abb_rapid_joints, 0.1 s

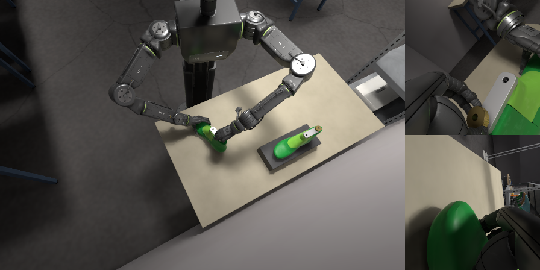R joints 75 45 -130 111 -9 6 14, 357 -67 29, 44 37 -82, -56 83 7, 81, tips 11 -9 103, 16 88 105, 2 87 105, -11 84 103, -23 82 89. L joints 95 29 -119 98 111 -29 -31, 480 10 161, 0 1 -100, -11 99 1, 22, tips 13 -22 104, 20 -57 105, 5 -58 105, -9 -35 47, -18 -35 43. Torso joints 844. Base. Camera 811 -182 1099, -35 9 -93, 18 98 3
T_ROB_R: MoveAbsJ [74.8,45.3,-129.6,110.6,-9.3,5.6,14.0], vmax, fine, tool0;
T_ROB_R: g_MoveTo 80.6;
T_ROB_R: Set_thumb [11.3,-9.4,103.5];
T_ROB_R: Set_index [16.4,87.8,104.6];
T_ROB_R: Set_middle [2.5,86.9,105.4];
T_ROB_R: Set_ring [-11.2,83.7,102.6];
T_ROB_R: Set_little [-23.3,82.2,88.8];
T_ROB_L: MoveAbsJ [95.5,29.0,-118.6,97.9,111.0,-29.5,-30.6], vmax, fine, tool0;
T_ROB_L: g_MoveTo 22.3;
T_ROB_L: Set_thumb [12.5,-22.3,103.6];
T_ROB_L: Set_index [20.4,-57.1,104.8];
T_ROB_L: Set_middle [5.3,-57.5,104.8];
T_ROB_L: Set_ring [-8.9,-35.5,47.2];
T_ROB_L: Set_little [-18.1,-34.8,43.1];
Set_torso [844.2];
Set_base [0.0,0.0,0.0];

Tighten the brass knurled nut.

T_ROB_R: MoveAbsJ [74.4,45.2,-129.4,110.2,-9.2,5.4,14.0], vmax, fine, tool0;
T_ROB_R: g_MoveTo 70.3;
T_ROB_R: Set_thumb [13.8,1.8,106.5];
T_ROB_R: Set_index [16.4,81.3,106.4];
T_ROB_R: Set_middle [3.1,83.1,106.5];
T_ROB_R: Set_ring [-10.7,81.8,103.1];
T_ROB_R: Set_little [-23.2,82.2,89.2];
T_ROB_L: MoveAbsJ [86.5,27.3,-106.0,87.0,121.8,-49.9,-62.9], vmax, fine, tool0;
T_ROB_L: g_MoveTo 7.2;
T_ROB_L: Set_thumb [14.0,-32.3,101.1];
T_ROB_L: Set_index [18.9,-52.0,103.8];
T_ROB_L: Set_middle [5.3,-52.5,103.8];
T_ROB_L: Set_ring [-9.1,-35.7,46.9];
T_ROB_L: Set_little [-17.4,-34.0,43.3];
Set_base [-0.1,0.0,0.0];
